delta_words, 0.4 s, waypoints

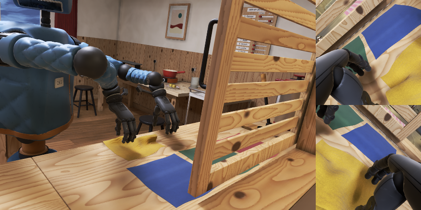R -89 384 921, 0 100 0, 73 0 -68, 58, tips 17 10 124, 27 84 125, 6 83 125, -16 84 121. L 64 367 1025, 0 100 0, -67 0 74, 79, tips 17 2 124, 28 -92 125, 6 -94 125, -17 -96 121. Camera 439, 3 25 97, 99 -12 0

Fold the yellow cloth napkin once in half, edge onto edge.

R right 21 down 5 away 59 ccw 6 tipright 1 close 5t500505500i500497500m500498500r500499500 L right 23 up 11 away 15 tipaway 0 close 20t500489500i499510499m500512500r501511500
